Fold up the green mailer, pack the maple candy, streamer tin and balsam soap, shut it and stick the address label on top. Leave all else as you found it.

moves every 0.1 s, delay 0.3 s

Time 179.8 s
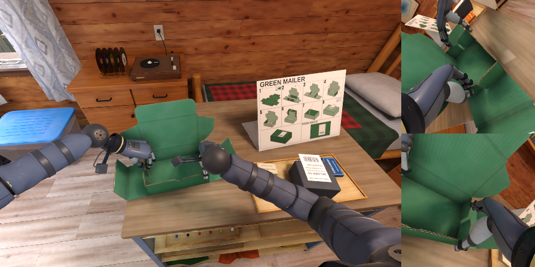C546 R501642346499600510493490599096t515489623i521608623m504607626r487607622l472604602e576619290 L445647346499600510402501479000t516460624i526449625m507449624r490457555l478458551e384583273 E488546

Rt500501500
Rt500502500i501494502 L498510501t501484494i496508497m499507497
Rt500504501 L498507502t501500500i500501500m500501500
Rt501505502i501494502 L497505503498499500500t500501500i501499500m500499500
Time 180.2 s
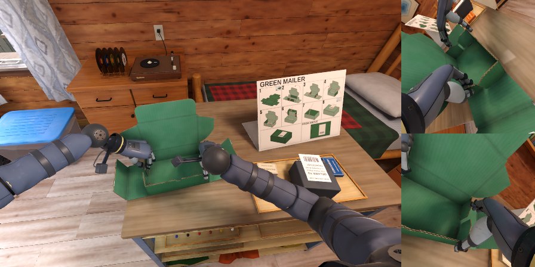C546 R501642346499599510493490599096t515488622i521608623m504607626r487607622l472604602e576619290 L445647346499600510402501479000t516460624i526449625m507449624r490457555l478458551e384583273 E488546

R501510503i501493502 L497502504498498500500t500502500i501497500m500497500
L498498504t500502500i501493501m500496500e499494502
Rt500502500i501492502 L499496505499498500500t500507500i501488501m500491500r500501502l500501502
Ri501490503 L500485501t500515499i499485499m500484500r500502506l501502505
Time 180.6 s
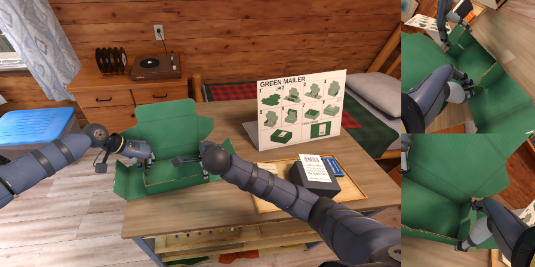C546 R501641346499599510493490599096t515490623i521608623m504607626r487607622l472604602e576619290 L444647346498600509402500478001t516463625i526448626m507447625r490457555l478458551e384583273 E488546

Ri501488504 L501469496500499499500t500521500i498481500m499479501r500501504l500501503
Ri501486504 L497460489503500497500t499525500i499480500m499475501r500503504l501502503
Rt499501500i501485504 L490463481507500493500t499526500i498474499m499474500r500502503l501501503
Ri501485504 L484469475510500490500t500526499i499473499m500474500r500501503l501501503
